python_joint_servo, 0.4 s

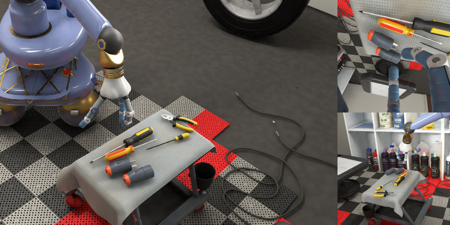R joints -24 50 21 68 -28 48 -56, 610 361 480, 29 11 -95, -29 96 2, 89, tips 0 -112 128, 20 11 147, -20 11 146. Torso joints 80. Camera 1536 382 1346, -74 10 -66, 7 99 8
arm.servo_j([-0.413, 0.879, 0.361, 1.195, -0.486, 0.837, -0.978])
arm.gripper.move(0.089)
arm.move_thumb(0.000, -0.112, 0.128)
arm.move_index(0.020, 0.011, 0.147)
arm.move_middle(-0.020, 0.011, 0.146)
torso.move(0.080)

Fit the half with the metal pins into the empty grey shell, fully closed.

arm.servo_j([-0.403, 0.853, 0.368, 1.218, -0.477, 0.850, -0.983])
arm.move_thumb(0.000, -0.112, 0.129)
arm.move_middle(-0.019, 0.011, 0.146)
